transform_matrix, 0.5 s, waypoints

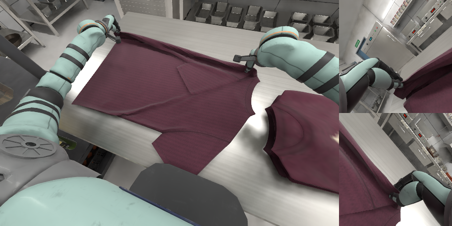R 628 -77 26, 0 0 -100, 100 1 0, 0, tips 13 37 102, 17 49 105, 5 48 105. L 676 533 57, 51 16 -84, -81 -24 -54, 0, tips 12 -33 106, 18 -43 106, 3 -39 106. Base. Head 22 52. Camera 168 30 454, 39 23 -89, 37 -93 -8
right matrix: -0.006 1.000 0.002 0.628 1.000 0.006 -0.001 -0.077 -0.001 0.002 -1.000 0.026; gripper: 0.000; thumb: 0.013 0.037 0.102; index: 0.017 0.049 0.105; middle: 0.005 0.048 0.105
left matrix: 0.286 -0.808 0.515 0.676 -0.958 -0.238 0.159 0.533 -0.006 -0.539 -0.842 0.057; gripper: 0.000; thumb: 0.012 -0.033 0.106; index: 0.018 -0.043 0.106; middle: 0.003 -0.039 0.106
base: 0.000 0.000 0.000
head: 0.384 0.909

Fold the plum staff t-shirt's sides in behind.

right matrix: -0.006 1.000 0.001 0.628 1.000 0.006 -0.002 -0.077 -0.002 0.001 -1.000 0.026; thumb: 0.017 0.063 0.086; index: 0.017 0.027 0.094; middle: 0.004 0.037 0.099
left matrix: 0.229 -0.794 0.563 0.634 -0.973 -0.185 0.136 0.534 -0.003 -0.579 -0.815 0.052; thumb: 0.018 -0.072 0.083; index: 0.015 -0.017 0.091; middle: 0.005 -0.026 0.097
base: 0.001 0.000 0.000
head: 0.382 0.904
